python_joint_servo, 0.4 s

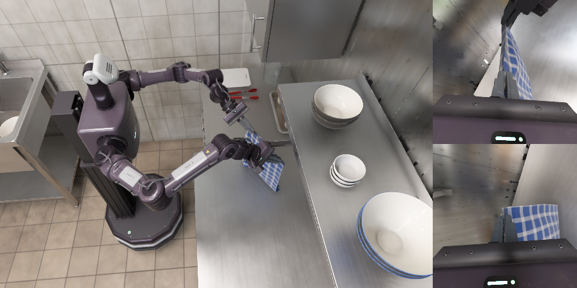R joints 111 48 -93 78 -56 -12 7, 746 -273 1148, 81 7 -59, -54 -32 -78, 2. L joints 86 15 -58 79 -59 -23 -123, 660 -111 1150, 61 -60 -51, -78 -37 -50, 3. Torso joints 669. Camera 463 -913 2172, 3 59 -81, 100 -8 -2
right.servo_j([1.932, 0.832, -1.621, 1.366, -0.971, -0.212, 0.131])
right.gripper.move(0.002)
left.servo_j([1.499, 0.256, -1.009, 1.380, -1.037, -0.408, -2.147])
left.gripper.move(0.003)
torso.move(0.669)

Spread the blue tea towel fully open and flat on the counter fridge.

right.servo_j([1.924, 1.020, -1.624, 1.597, -1.028, -0.245, 0.152])
right.gripper.move(0.004)
left.servo_j([1.417, 0.248, -1.039, 1.573, -1.039, -0.534, -2.012])
left.gripper.move(0.000)
torso.move(0.665)
